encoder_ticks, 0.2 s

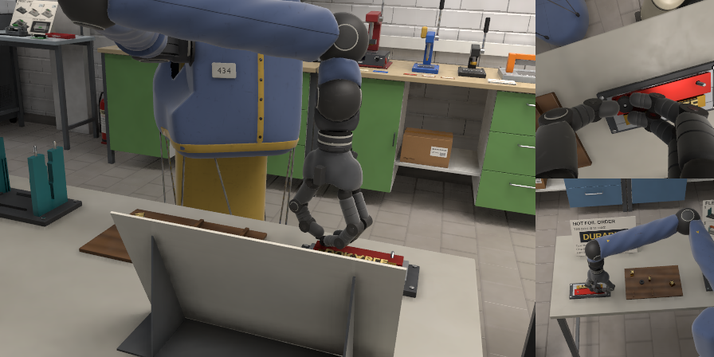R joints 104 17 -102 92 -81 13 128, 788 26 921, 0 1 -100, 79 61 1, 13, tips 0 -19 158, 15 16 160, -15 15 160. Torso joints 605. Base. Camera 1599 -322 1358, -90 26 -35, 26 97 4
3232,2239,883,3099,1129,2193,3503,13,0,-19,158,15,16,160,-15,15,160,605,0,0,2048

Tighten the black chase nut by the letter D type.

3238,2238,869,3102,1142,2197,3757,0,0,-11,153,15,10,157,-15,10,158,606,0,0,2048
